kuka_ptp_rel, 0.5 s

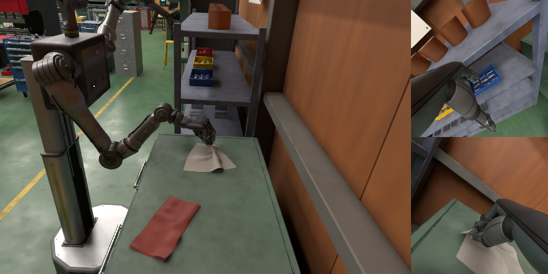R joints 21 -4 118 -13 -71 7, 705 -204 1115, 50 -4 -86, 86 -8 50, 0, tips 19 44 149, 30 59 150, 10 61 150, -12 51 67, -26 50 60. L joints 42 118 130 111 -78 48, 399 409 1497, 0 0 -100, -100 0 0, 114, tips 18 13 147, 25 -124 148, 5 -125 149, -15 -125 145, -33 -123 122. Torso joints 896. Camera 681 -1287 1707, 0 88 -47, 100 2 5

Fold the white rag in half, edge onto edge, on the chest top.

R: PTP_REL {A1 2.26, A2 1.03, A3 -1.36, A4 -0.18, A5 -2.20, A6 1.15}
L: PTP_REL {A1 -0.05, A2 0.00, A3 -0.02, A4 -0.02, A5 0.02, A6 -0.03}
